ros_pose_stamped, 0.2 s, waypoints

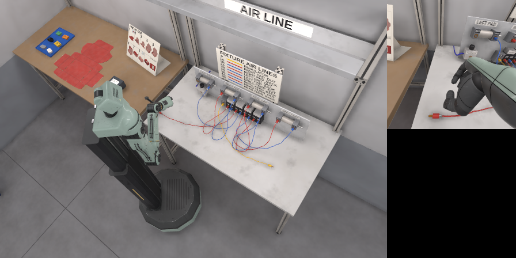R 141 482 111, -26 37 -89, 84 54 -2, 12, tips 22 35 128, 23 78 131, 8 53 89, -13 48 80. Base. Camera 609 -826 1925, -12 50 -86, 99 -2 -15
pose: {position: {x: 0.1413, y: 0.4821, z: 0.1109}, orientation: {x: -0.468, y: -0.852, z: -0.105, w: 0.209}}
gripper: {position: 0.0116}
thumb: {thumb_x: 0.0224, thumb_y: 0.0348, thumb_z: 0.1284}
index: {index_x: 0.0232, index_y: 0.0783, index_z: 0.1306}
middle: {middle_x: 0.0083, middle_y: 0.0525, middle_z: 0.0894}
ring: {ring_x: -0.0133, ring_y: 0.0483, ring_z: 0.0797}
base: {forward: 0.0000, left: 0.0000, turn_left: 0.000}

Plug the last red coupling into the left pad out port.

pose: {position: {x: 0.1153, y: 0.4771, z: 0.0768}, orientation: {x: -0.411, y: -0.882, z: -0.092, w: 0.211}}
gripper: {position: 0.0114}
thumb: {thumb_x: 0.0225, thumb_y: 0.0349, thumb_z: 0.1284}
index: {index_x: 0.0231, index_y: 0.0777, index_z: 0.1307}
middle: {middle_x: 0.0083, middle_y: 0.0525, middle_z: 0.0896}
ring: {ring_x: -0.0133, ring_y: 0.0483, ring_z: 0.0798}
